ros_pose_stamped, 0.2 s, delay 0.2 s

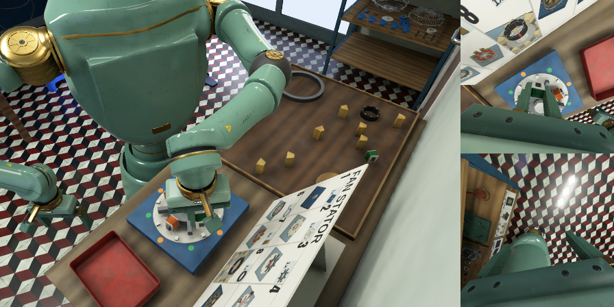R 247 -350 664, 0 0 -100, -50 -87 0, 110. L 560 -48 923, -2 0 -100, -36 -93 0, 23. Base. Camera 863 -155 1491, -57 33 -75, 48 88 1
right_pose: {position: {x: 0.2470, y: -0.3496, z: 0.6635}, orientation: {x: 0.966, y: -0.257, z: -0.002, w: 0.000}}
right_gripper: {position: 0.1100}
left_pose: {position: {x: 0.5596, y: -0.0481, z: 0.9229}, orientation: {x: -0.983, y: 0.181, z: 0.011, w: 0.000}}
left_gripper: {position: 0.0227}
base: {forward: 0.0000, left: 0.0000, turn_left: 0.000}

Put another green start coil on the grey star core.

right_pose: {position: {x: 0.2469, y: -0.3495, z: 0.6636}, orientation: {x: 0.966, y: -0.257, z: -0.002, w: 0.000}}
left_pose: {position: {x: 0.5742, y: -0.0834, z: 0.8986}, orientation: {x: -0.984, y: 0.176, z: 0.007, w: -0.001}}
left_gripper: {position: 0.0129}
base: {forward: 0.0002, left: -0.0001, turn_left: 0.000}
